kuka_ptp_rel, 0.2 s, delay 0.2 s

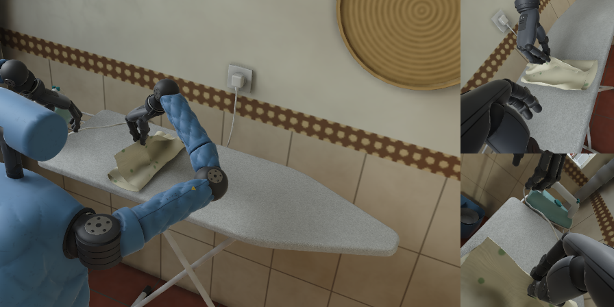R joints 107 29 -63 90 101 -84 -19, 570 -72 981, 5 -6 -100, 14 99 -5, 0, tips 16 39 124, 24 51 125, 6 55 126, -13 48 121. L joints 151 50 -99 127 104 -66 45, 451 123 1022, 0 0 -100, -81 59 0, 60, tips 17 -9 123, 27 -85 124, 6 -85 124, -16 -85 121. Torso joints 176. Camera -645 -861 1930, 77 31 -56, 42 -91 7

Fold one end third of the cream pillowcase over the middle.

R: PTP_REL {A1 0.93, A2 -0.31, A3 -0.43, A4 -0.42, A5 -0.42, A6 -1.41, A7 -0.12}
L: GRIP(59.6)
